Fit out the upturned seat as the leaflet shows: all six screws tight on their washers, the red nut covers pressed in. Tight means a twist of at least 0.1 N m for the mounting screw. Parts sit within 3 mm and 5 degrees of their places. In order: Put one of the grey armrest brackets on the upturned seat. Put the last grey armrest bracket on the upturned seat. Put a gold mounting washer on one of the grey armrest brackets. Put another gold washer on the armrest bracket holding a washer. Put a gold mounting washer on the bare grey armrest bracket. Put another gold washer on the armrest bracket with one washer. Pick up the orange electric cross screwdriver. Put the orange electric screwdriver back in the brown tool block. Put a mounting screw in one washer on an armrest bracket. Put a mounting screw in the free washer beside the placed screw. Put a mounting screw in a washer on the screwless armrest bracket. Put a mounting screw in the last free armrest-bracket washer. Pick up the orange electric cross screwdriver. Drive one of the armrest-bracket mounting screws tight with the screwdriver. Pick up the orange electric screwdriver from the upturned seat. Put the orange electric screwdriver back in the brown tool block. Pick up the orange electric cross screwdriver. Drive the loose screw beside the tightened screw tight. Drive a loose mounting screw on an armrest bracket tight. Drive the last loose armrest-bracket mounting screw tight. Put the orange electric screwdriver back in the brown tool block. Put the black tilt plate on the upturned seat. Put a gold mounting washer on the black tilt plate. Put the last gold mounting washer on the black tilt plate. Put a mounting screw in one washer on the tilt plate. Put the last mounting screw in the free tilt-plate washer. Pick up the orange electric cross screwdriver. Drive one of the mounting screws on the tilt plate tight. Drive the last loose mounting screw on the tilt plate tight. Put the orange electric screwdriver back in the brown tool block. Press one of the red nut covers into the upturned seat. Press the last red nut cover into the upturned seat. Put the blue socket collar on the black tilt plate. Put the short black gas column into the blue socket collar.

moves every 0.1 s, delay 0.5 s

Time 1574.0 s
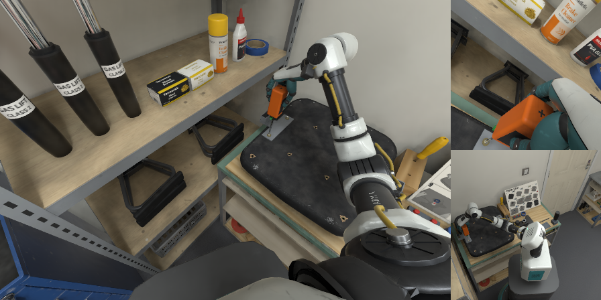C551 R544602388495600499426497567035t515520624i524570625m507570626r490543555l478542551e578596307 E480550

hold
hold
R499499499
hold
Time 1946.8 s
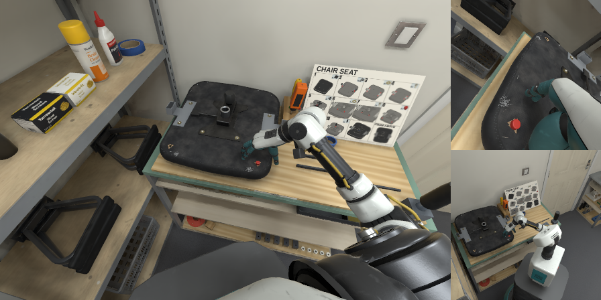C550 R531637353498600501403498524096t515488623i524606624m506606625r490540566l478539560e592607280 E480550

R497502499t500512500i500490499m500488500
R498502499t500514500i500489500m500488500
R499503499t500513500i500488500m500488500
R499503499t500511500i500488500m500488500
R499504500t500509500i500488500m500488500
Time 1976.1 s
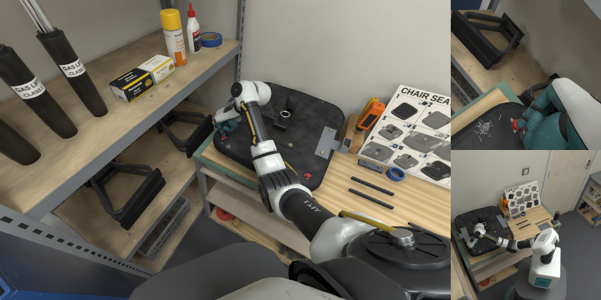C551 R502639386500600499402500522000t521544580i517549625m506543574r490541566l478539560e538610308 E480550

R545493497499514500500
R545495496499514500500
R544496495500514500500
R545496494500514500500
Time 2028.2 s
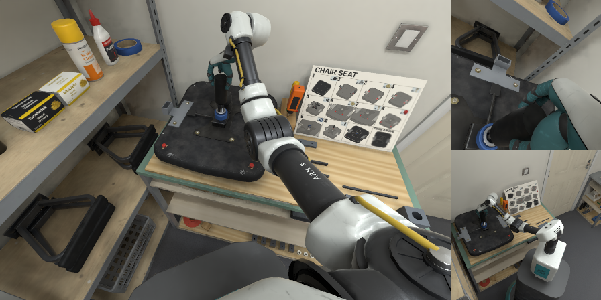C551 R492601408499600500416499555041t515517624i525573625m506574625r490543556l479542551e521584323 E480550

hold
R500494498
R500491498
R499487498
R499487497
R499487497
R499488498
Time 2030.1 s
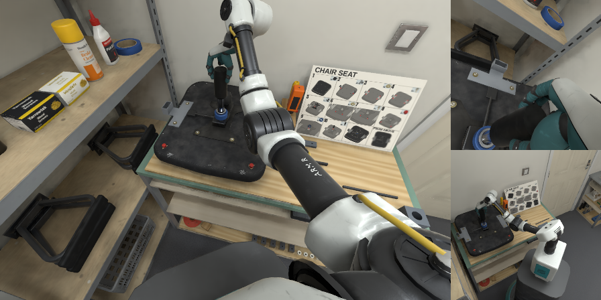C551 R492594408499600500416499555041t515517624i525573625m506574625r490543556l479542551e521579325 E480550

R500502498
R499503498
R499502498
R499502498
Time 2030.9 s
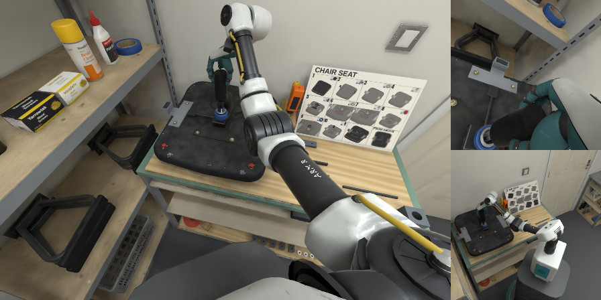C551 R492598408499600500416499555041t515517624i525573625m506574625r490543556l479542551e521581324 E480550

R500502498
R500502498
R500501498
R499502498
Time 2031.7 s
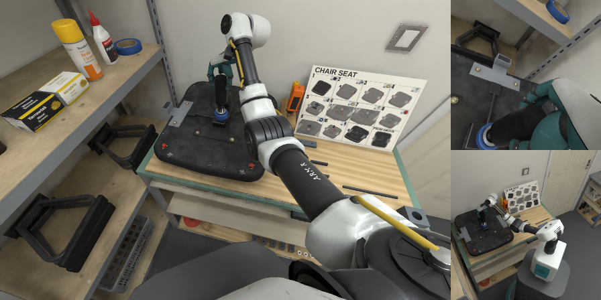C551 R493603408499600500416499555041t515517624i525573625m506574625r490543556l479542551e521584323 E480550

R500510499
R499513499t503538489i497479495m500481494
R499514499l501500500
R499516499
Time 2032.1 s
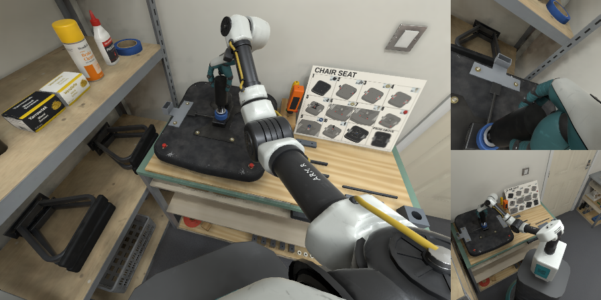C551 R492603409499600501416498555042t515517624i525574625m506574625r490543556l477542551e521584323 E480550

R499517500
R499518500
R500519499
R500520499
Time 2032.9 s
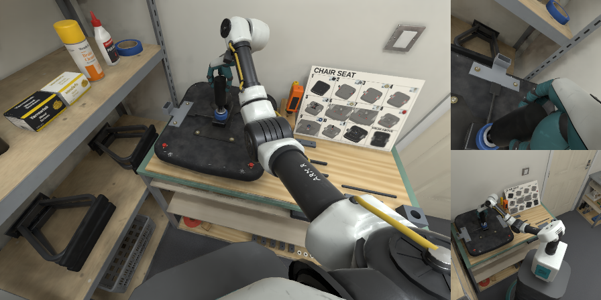C550 R494601412498600502417497555042t515517624i525575626m506574625r490543556l476541551e522582326 E480550

hold
hold
hold
hold
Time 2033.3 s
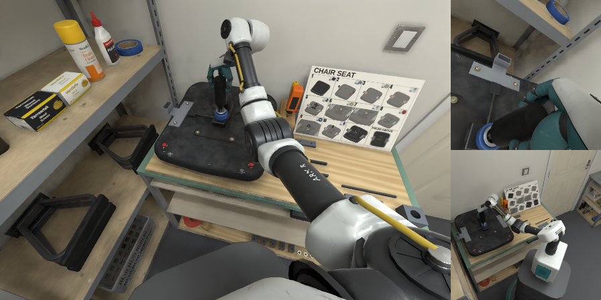C550 R494601412498600503417497555042t515517624i526575626m505574625r490543556l476541551e522582326 E480550

R500520499497500499500
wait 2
R500516498
R500512498
R500507499
R500504499
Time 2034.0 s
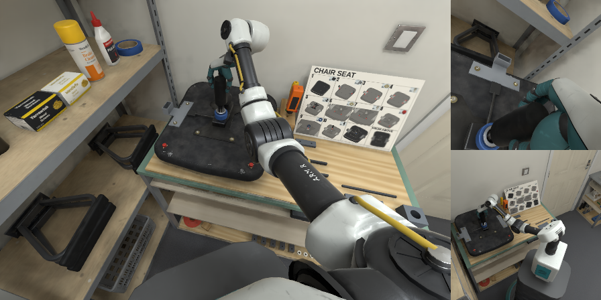C550 R494601412498600503417497555042t515516624i526574626m505573625r490543555l476541551e522582326 E480550

R500500498
R500498497t503539488
R500496497
R500494497l501500500
R500492497
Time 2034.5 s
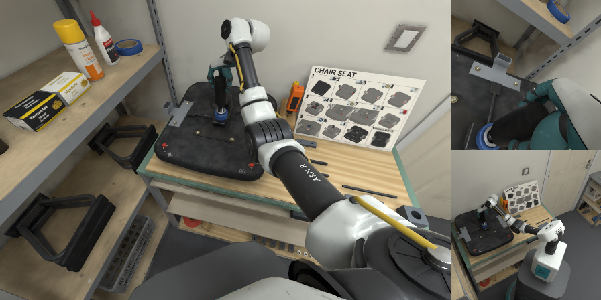C551 R497603409498600502416498555043t515516624i526574626m505573625r490543555l476541551e526584323 E480550

R500491498
hold
R500494498
hold
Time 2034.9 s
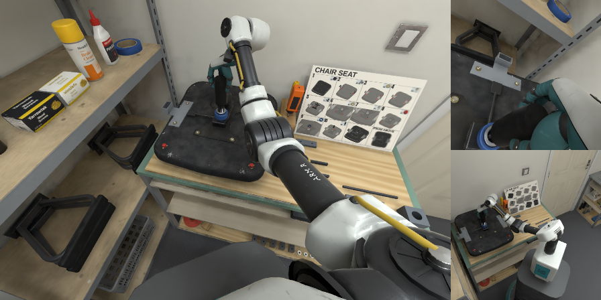C551 R493604409499600500416499555039t515518624i525573626m505572625r490543556l477541551e521585323 E480550

hold
hold
hold
hold
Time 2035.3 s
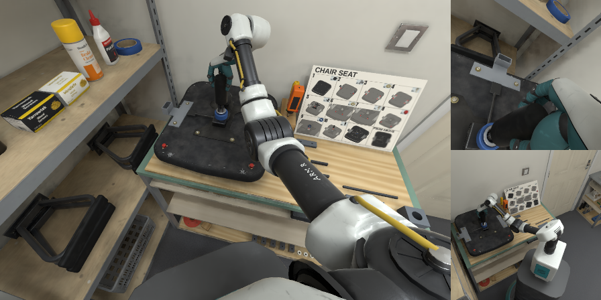C551 R493603408499600500416499555039t515519624i525573626m505572625r490543556l477541551e521584323 E480550

R499497498
R498498497
R498500497
R499501497
R499501498
R499500498
R499500497
R500502498
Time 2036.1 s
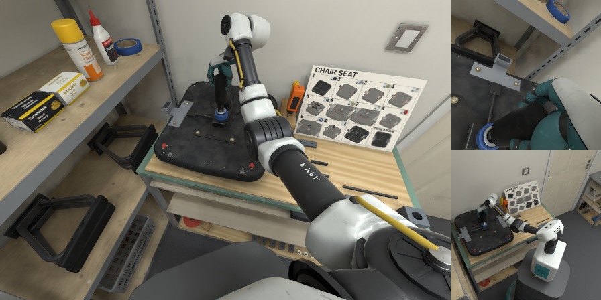C551 R492603408499600500416499555039t515519624i525573626m505572625r490543556l477541551e521584323 E480550

R500503498
R500504499
R499505499
R499497499
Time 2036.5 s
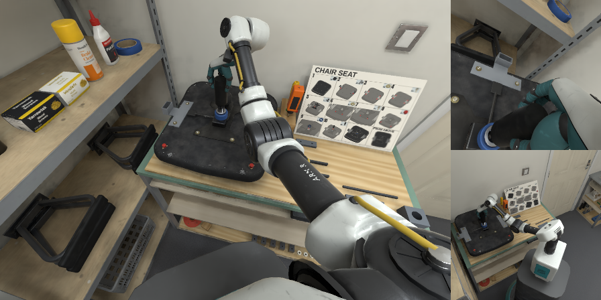C551 R492604408499600500416499555038t515519624i525573626m505572625r490543556l478541551e521585323 E480550

hold
hold
R500497497
hold
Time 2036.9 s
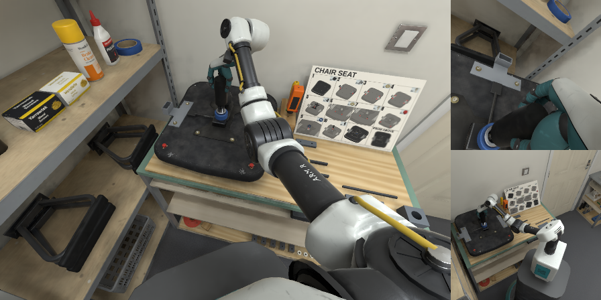C551 R492604409499600501416498555036t515520624i525572625m505572626r490543556l477541551e521585323 E480550

hold
R500499498t502519496i498490498m500490497
Rt500502500i500499500m500499500l499500500
Rt500498500i500502500m500502500
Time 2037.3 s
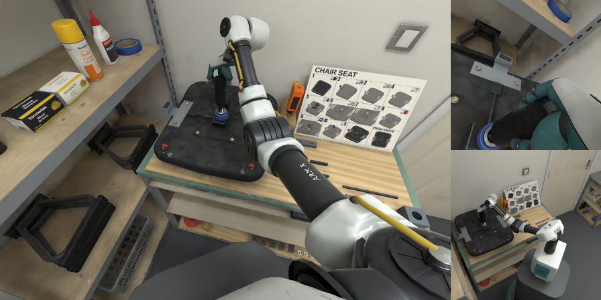C551 R492604409499600500416499555036t514520624i525572625m505572626r490543556l477541551e521584323 E480550

Rt500496500i500504500m500505500
Rt500492500i500509500m500510500r500499502l501499502
Rt501481499i499519499m500517499r500498504l501499503
Rt501485500i499515500m501514500r500497505l502498505
Rt501492500i499508500r500499506l501499502
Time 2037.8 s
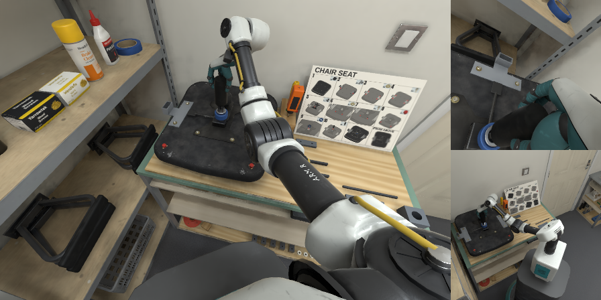C551 R492604408499600500416499555038t514519624i525573626m505572626r490543556l476541551e521585323 E480550

Ri499501500m501502500l502498503
Rr500500504l501499503
Rt500501500r500500503
Rr500500504l501500502
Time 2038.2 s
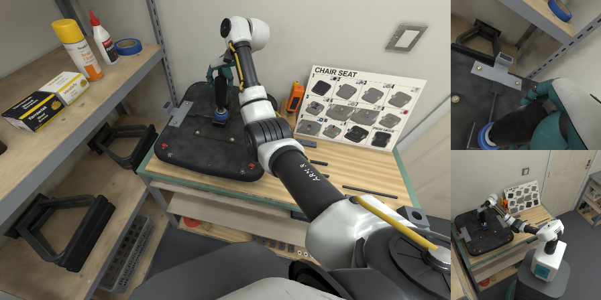C551 R493604408499600500416499555065t514506624i525587625m505586626r490542558l477540553e521585323 E480550

Rr500500504
Rl500501501
Rr500499502
R499498498r500499500
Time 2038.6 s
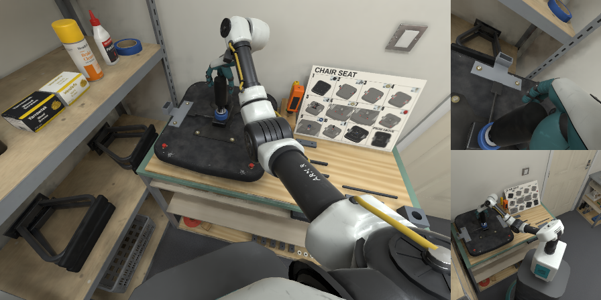C551 R492604408499600500416499555073t515502624i524591625m506591626r490541564l478538557e521585323 E480550

R499493498
R499487498
R499479499
R500474499r500501498
R500470499
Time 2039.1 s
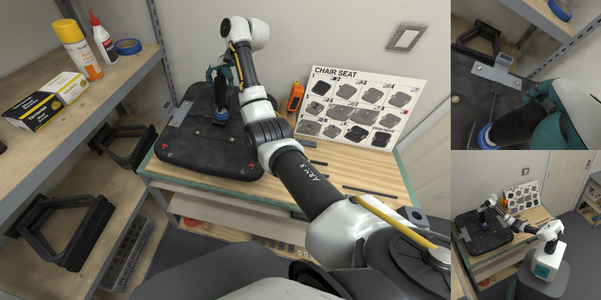C551 R492604408499600500416499555073t515502624i524591625m506591626r490540568l479539559e521585323 E480550

R500469499
R500471499
R499475498
R499480498
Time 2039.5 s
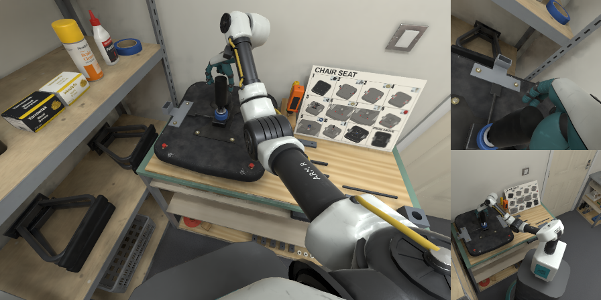C551 R492600408499600500416499555073t515502624i524591625m506591626r490540568l479539559e521583324 E480550

R499485498
R500491498
hold
hold
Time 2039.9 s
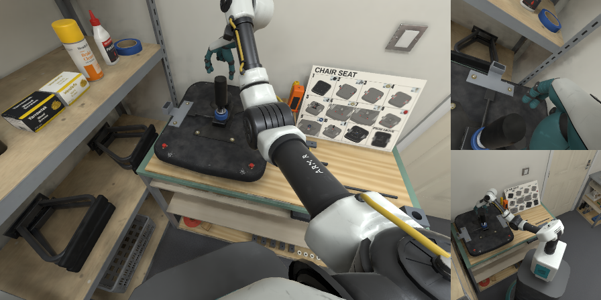C551 R493589409499600500416499555073t515502624i524591625m506591626r490541566l478539559e520576326 E480550

R499498498
hold
R502498497t500490500i500510500m500511500
R510498496t500486499i500513500m500516500
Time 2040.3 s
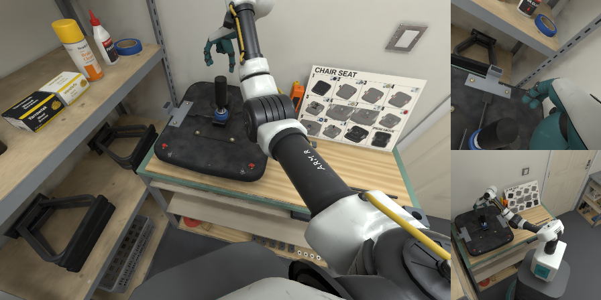C551 R493583408499600500416499555073t515502624i524591625m506591626r490541566l478539559e520572327 E480550

R520498494t500487498
R530498491i500506499
R537498490
R541498489
R542499489
R541501488
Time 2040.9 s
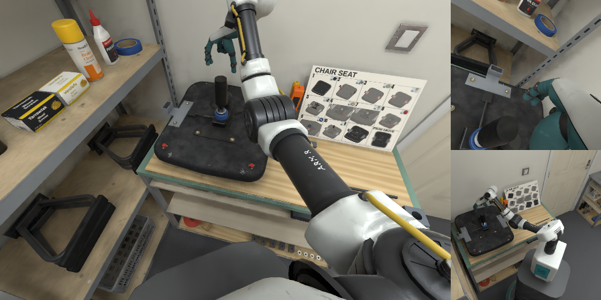C551 R494583408499600500416499555091t515494624i524600626m506600626r490541566l478539559e521573327 E480550

R540503488500501500500
R540504489
R541505489
R541505490499501500500
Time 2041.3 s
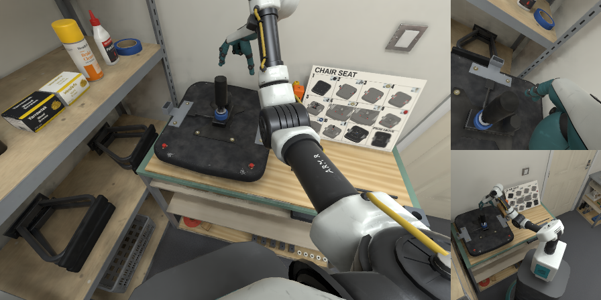C551 R508583405499600500416499555096t515488623i524605625m506606626r490541566l478539559e531578327 E480550

R541505491
R542506491500501500500
R540506491500501500500
R536505491500501500500
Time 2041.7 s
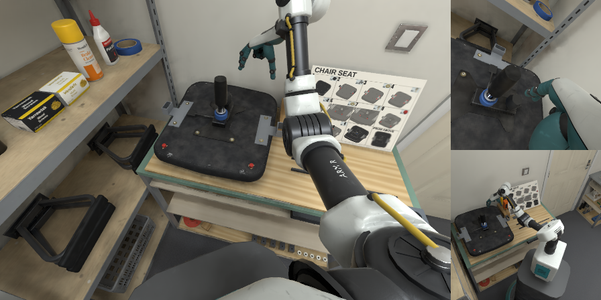C552 R530583400499600501417499556096t515488623i524605625m506606626r490541566l478539559e550582324 E480550

R528503492500501500500
R521502493
R512500495500501500500
R505499497
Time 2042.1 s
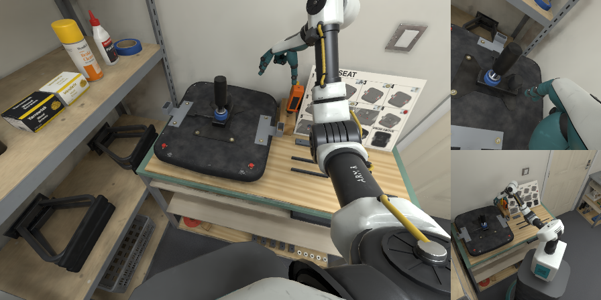C552 R547586397499600500418499557096t515488623i524605625m506606626r490541566l478539559e566584320 E480550

hold
hold
hold
hold
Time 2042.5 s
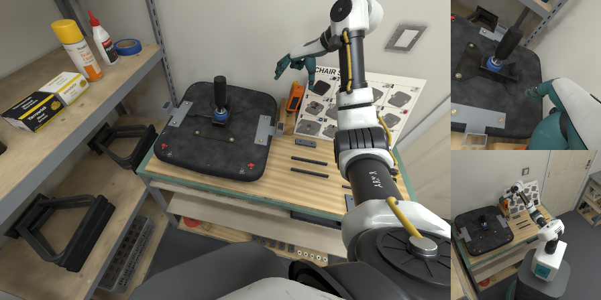C552 R560589394499600500418499558096t515488623i524605625m506606626r490541566l478539559e577584315 E480550

hold
hold
hold
hold
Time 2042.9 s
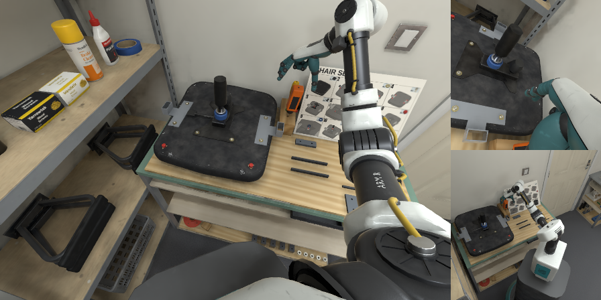C552 R561589394499600500419499558096t515488623i524605625m506606626r490541566l478539559e579584315 E480550

hold
hold
hold
hold
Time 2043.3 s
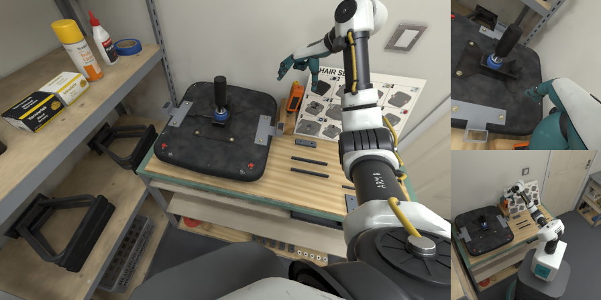C552 R561589394499600500419499558096t515488623i524605625m506606626r490541566l478539559e579584315 E480550

hold
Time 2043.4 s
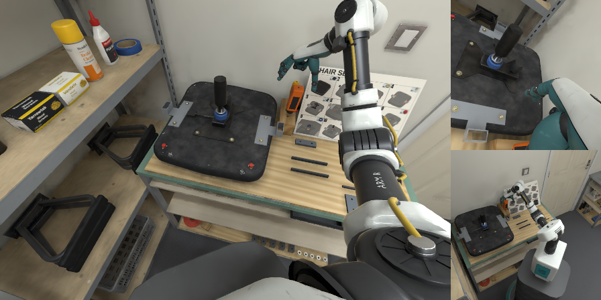C552 R561589394499600500419499558096t515488623i524605625m506606626r490541566l478539559e579584315 E480550

hold
hold
hold
hold
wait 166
done
